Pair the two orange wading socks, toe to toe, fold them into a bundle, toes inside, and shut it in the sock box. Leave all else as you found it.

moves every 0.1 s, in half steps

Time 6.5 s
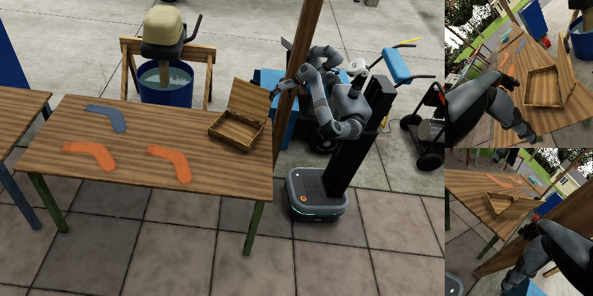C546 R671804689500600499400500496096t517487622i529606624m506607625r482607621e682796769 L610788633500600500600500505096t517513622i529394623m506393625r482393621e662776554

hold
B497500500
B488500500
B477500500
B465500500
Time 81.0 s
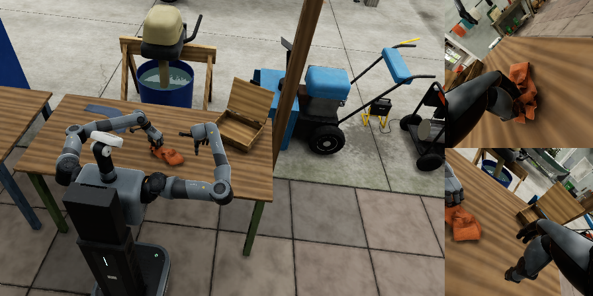C546 R495825557497600491523509597072t516502624i528591625m506591625r483591621e524786456 L427868597498600501406498534000t517456620i525441625m506443624r487448621e333814557

L516476496503506506500t505472484r500501500
L518474496503506506500
L521476493503508508500
L525478493503508508500
L527480493503506506500
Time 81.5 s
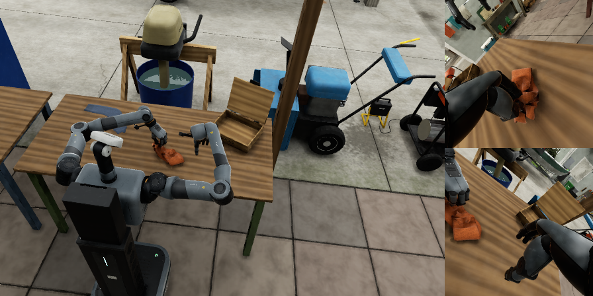C546 R495825557497600491523509597072t516502624i528591625m506591625r483591621e524786456 L433862595492600504409491540000t517456620i525441625m506443624r487449621e340810559

L527482493503506506500
L531484492503506506500e539480504
L531486492503506508500
L533490490505508507500
L537494490505508505500
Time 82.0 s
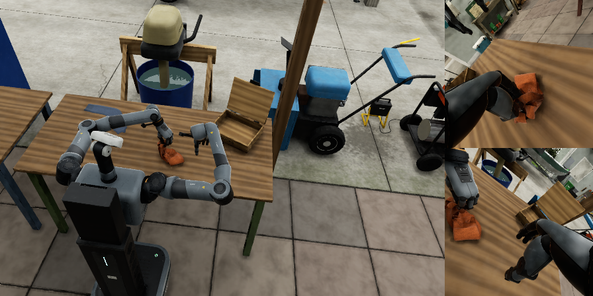C546 R495825557497600491523509597072t516502624i528591625m506591625r483591621e524786456 L442858593486599508412484545000t517456620i525441625m506443624r487449621e351806559

L533498488503506506500
L526500483503506508500
L516500484505506505500
L505500491
hold
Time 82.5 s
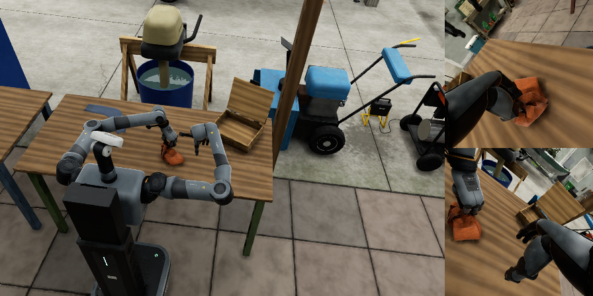C546 R495825557497600491523509597072t516502624i528591625m506591625r483591621e524786456 L447858590483598511415479548000t517456620i525441625m506443624r487449621e357804559

hold
hold
L513496488500504502500
L524494477500506504500
L525498475503506506500
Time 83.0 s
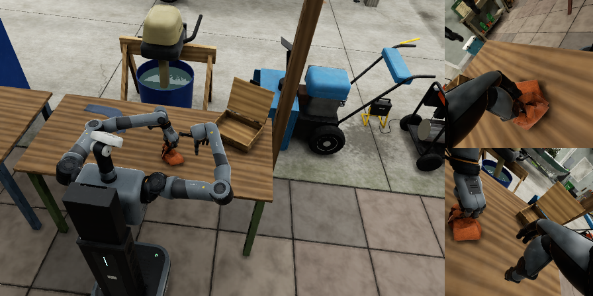C546 R495825557497600491523509597072t516502624i528591625m506591625r483591621e524786456 L450857587481597512417478551000t517456620i525441625m506443624r487449621e360804558

L522504479503506508500
L518508480503508506500
L518510480505508505500
L516510482505506505500
L516510484505506505500
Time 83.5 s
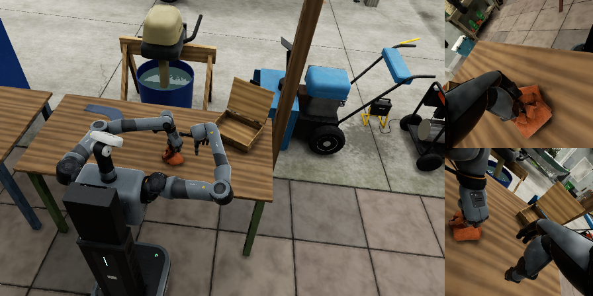C546 R495825557497600491523509597072t516502624i528591625m506591625r483591621e524786456 L454860582476596517422471555000t517456620i525441625m506443624r487449621e366804557

L513510486505506505500
L511510489503506506500e520494496
L507512493503506506500e519494494
L507514493504506504500
L505512493504506504500
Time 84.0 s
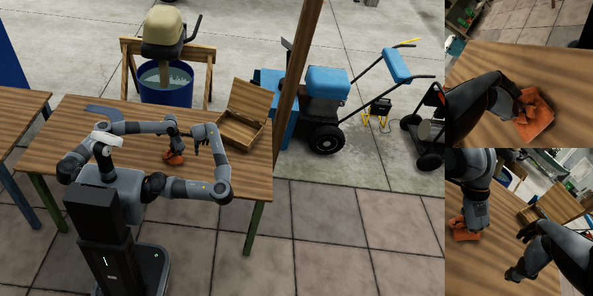C546 R495825557497600491523509597072t516502624i528591625m506591625r483591621e524786456 L457863580473594522426465558000t517456620i525441625m506443624r487449621e371803556

L504510496502504504500
L504510498502504504500
L502510498504504504500
L500506498
L500502498
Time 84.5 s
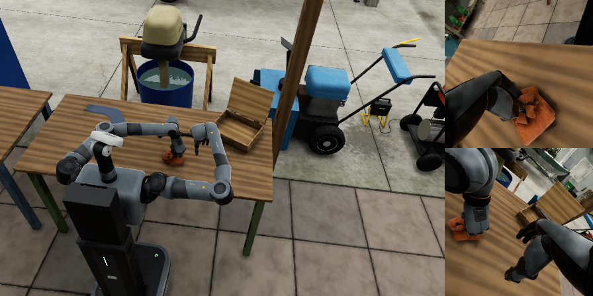C546 R495825557497600491523509597072t516502624i528591625m506591625r483591621e524786456 L458865579471592525429462559000t517456620i525442625m506443624r487449621e373803555

hold
hold
R505498495 L504502496498502498500
R513494488 L505506493496502496500
R518492484 L507508491496502496500
R520492482500502500500 L509506491498502496500t505472485
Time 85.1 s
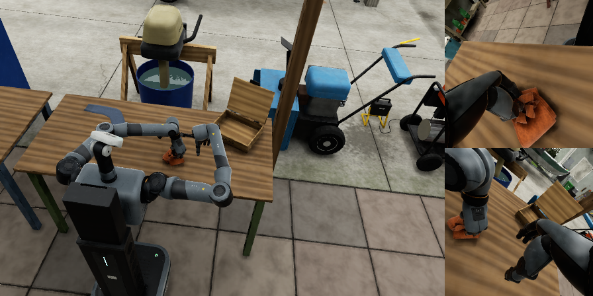C546 R497824555497600491523509597072t516502624i528591625m506591625r483591621e523787453 L459866578473593523429464561000t517456620i525442625m506443624r487449621e374805555

R522490479 L511502491497502494500t503481490i499518492m500507496r500497501
R526490477 L511500491495500495500t501496499i499508497m500502499r499494500
R527490477500502500500 L511498489493500495500t500514503i501495499m500492500r499490500
R529490476 L511498489495500495500t500511503i500499499m500497500r499493500
R531488474500502500500e493524477 L509500489495500495500t500516503i501492500m500492501r499491500
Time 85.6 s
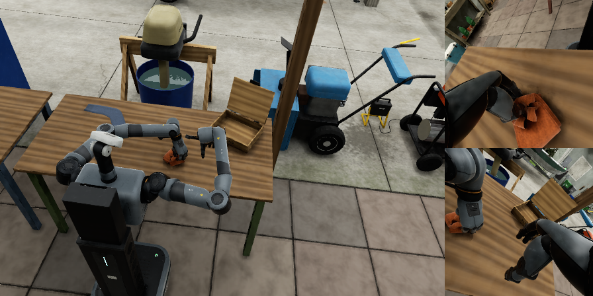C546 R504821549497600492525509596072t516502624i528591625m506591625r483591621e521791445 L462867575478596519428470563009t517465623i525440624m506438624r486441621e374806554

R531488472e491522477 L509500489495500493500t500506501i500497500m500498500r500496500
R529490474500502498500e491518477 L511500489495500493500t500507500i501493500m500493500r499492500
R527492477e492514481 L511498491495500495500t500509500i501490501m500490500r499489500
R524490479500502500500 L511500491495500495500t500509500i501490500r499490500
R522492481 L511500489495500495500m500494500
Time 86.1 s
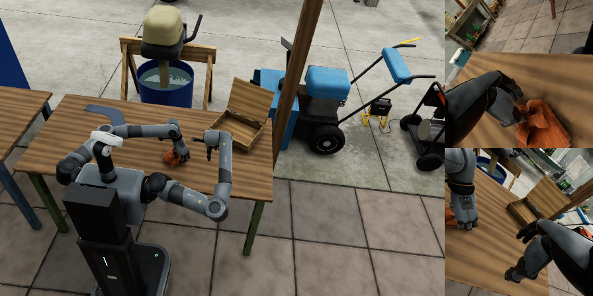C546 R512819542497600492527508596072t516502624i528591625m506591625r483591621e519796439 L465867572483597515426478564034t517478624i526428625m506427625r485427621e374808554

R518494484 L511500487496500496500
R513494488 L511498489496500496500i500499500
R507496493 L511498489496500496500
L511500487498500496500
L511500487497500494500
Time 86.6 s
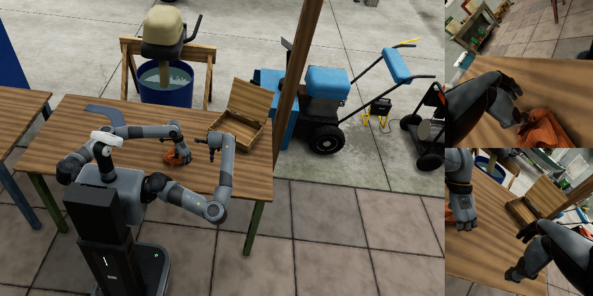C546 R515817539497600492527508596072t516502624i528591625m506591625r483591621e518798437 L468867568487598511426483565039t517481624i526425624m506425625r485425621e375809554

L509498489495498495500t500502500i500499500m500498500r500498500
L505492493498492496500
L502486498500486498500t500503500i500498500m500498500r500498500
L500482500500482498500i500497500m500498500r500498500e483484508
L498480502500480498500t500502500r500498500
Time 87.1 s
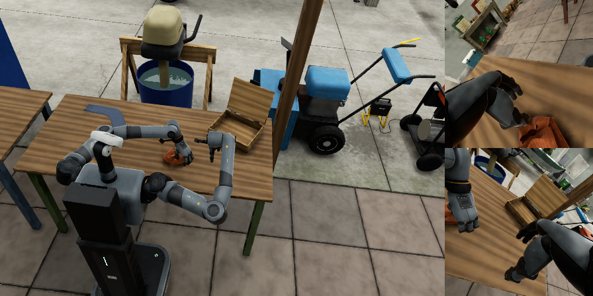C546 R515818539497600492527508596072t516502624i528591625m506591625r483591621e518798437 L470864567489599508419486558044t517484624i526423624m506423625r485423621e372808555

L498478502500480498500t500503500i500497500m500497500r500497500
L498478504500478496500m500498500
L496478504500476496500t500505500i500496500m500496500r500496500
L495478507500474498500t500502500i500498500m500498500r500498500
L495480509500472498500t500505500i500495500m500495500r500495500
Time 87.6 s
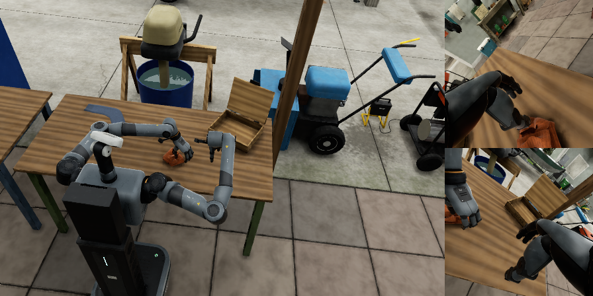C546 R515817539497600492527508596072t516502624i528591625m506591625r483591621e518798437 L469858568490599506408489538053t517488624i527419624m506418625r484419621e366805557

L493482507500472496500t500502500i500498500m500498500r500498500
L491482511500472496500t500506500i501494500m500494500r499494500
L489482513500472496500t500502500i500498500m500498500r500498500e474478505
L487482514500470496500t500507500i501494500m500494500r499494500
L487486514500470496500t500503500i500498500m500498500r500497500
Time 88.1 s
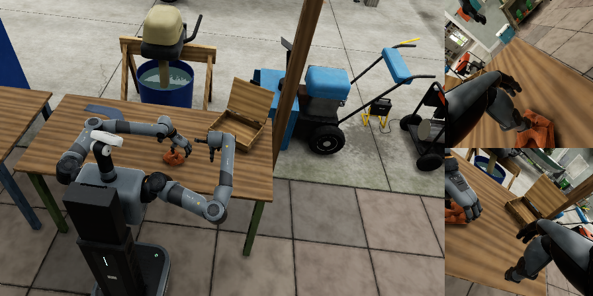C546 R515817539497600492527508596072t516502624i528591625m506591625r483591621e518797437 L467853571492600503401492511064t517493624i527413625m506413625r484413621e358800559

L487488514500470498500t500507500i501493500m500493500r499493500
L488488516502470498500t500503500i500497500m500497500r500497500
L488490516502470496500t500506500i501494500m500493500r499494500
L486490516500470496500t500503500i500497500m500497500r500497500
L484492516500470498500t500506500i501494500m500494500r499494500
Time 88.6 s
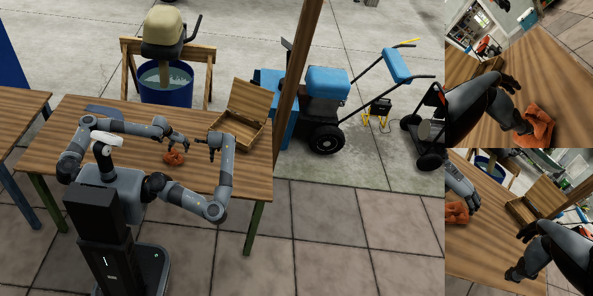C546 R515817539497600492527508596072t516502624i528591625m506591625r483591621e518797437 L463850575495600501402495482080t517501624i528405625m506405625r483405621e352797559

L484494516500472498500t500503500i500497500m500497500r500497500e482486498
L485494514500474496500t500505499i500495500m500495500r500495500
L489494511500474496500
L487496512500474498500t500505499i500496500m500495500r500495500
L487500510500476498500t500502500m500498500r500498500
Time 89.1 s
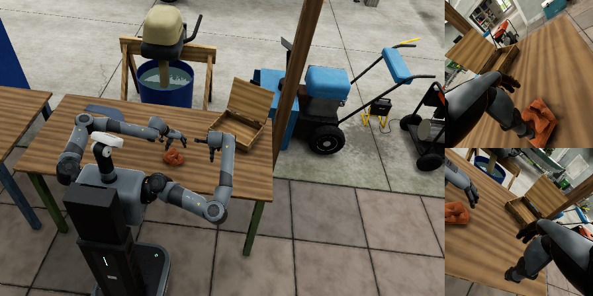C546 R515817539497600492527508596072t516502624i528591625m506591625r483591621e518798438 L460848579498600500410498457093t516508623i529398625m506399625r483399621e348795559

L489500511500478498500t501504499i500497499m500496499r500496500
L491500509500480498500t501501500i500499500m500498500r500498500
L491500507500482498500t500503499i500497499m500496500r500496500
L493500507502484498500t500502499
hold
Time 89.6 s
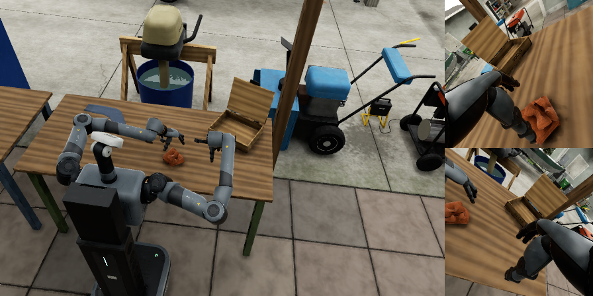C546 R515817539497600492527508596072t516502624i528591625m506591625r483591621e518798438 L457848581500600500419500441096t517512622i529395624m506394625r482393621e346795559

L500500500500498500500
hold
hold
L498506498
L496514498500498500500
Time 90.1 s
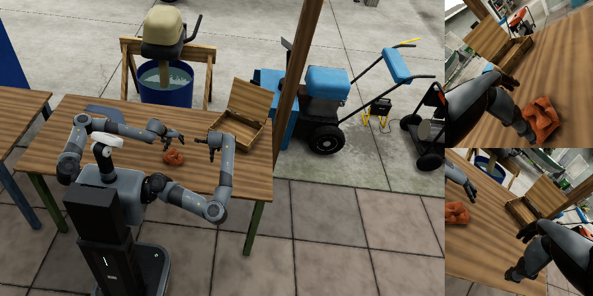C546 R515817539497600492527508596072t516502624i528591625m506591625r483591621e518798438 L457849581500600500420500440096t517513622i529394624m506393625r482393621e346796559

L496522498500496500500
L496528498500496500500
L496536498500494500500
L498540498502494500500e502516502
L498542498502494500500e502518502
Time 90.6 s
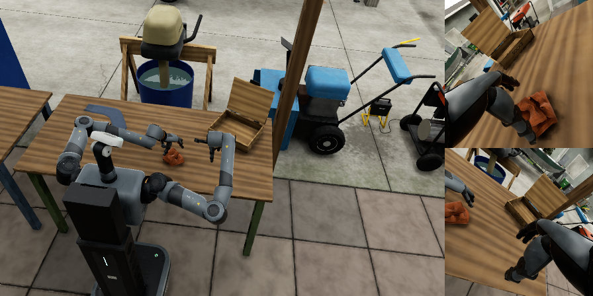C546 R515817539497600492527508596072t516502624i528591625m506591625r483591621e518798437 L456858581500600501423500436096t517513622i529394624m506393625r482393621e346800559

L500544500502492498500e502524502
R500500500 L498548500500492498500
L498546498500492500500
L498540498502492500500
L498536498502494500500
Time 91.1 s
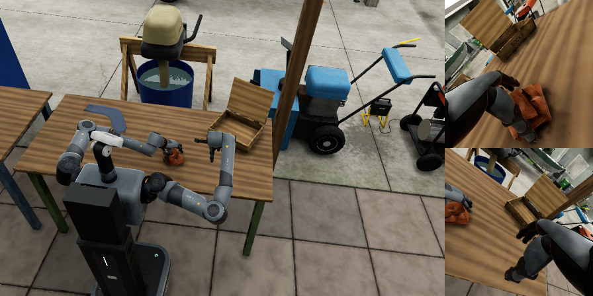C546 R515817539497600492527508596072t516502624i528591625m506591625r483591621e518798437 L456870581500600502428501430096t517513622i529394624m506393625r482393621e347807559

L498530500500496498500
L500524500500496498500
L500518500500496500500
L500512500500496500500
hold
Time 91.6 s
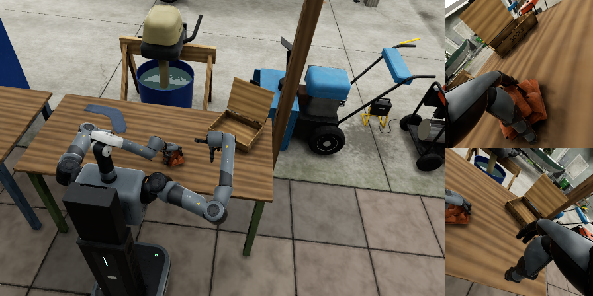C546 R515817539497600492527508596072t516502624i528591625m506591625r483591621e518798437 L456876581501600501431502428096t517513622i529394624m506393625r482393621e348811559

L500502500
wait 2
L500500500t500497501i500502501m500503500r500503500
L500502500t500493503m500501500r501506500
Lt500488503i500504501m500502500
Lt500484503i500507502m500504500r500504500
